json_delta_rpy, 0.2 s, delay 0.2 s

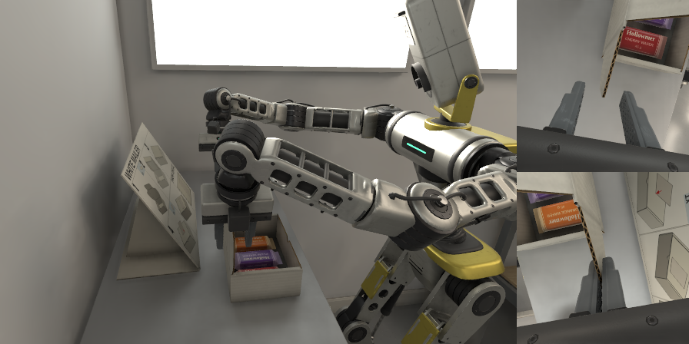R 579 -153 172, 1 31 -95, 100 -4 0, 2. L 595 183 199, -1 -31 -95, -100 5 0, 40. Base. Camera 677 694 551, -21 -90 -39, -98 22 3

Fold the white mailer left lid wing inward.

{"right": {"grip": 0.00}, "left": {"position": {"x": -0.1, "y": -1.9, "z": -5.9}}}
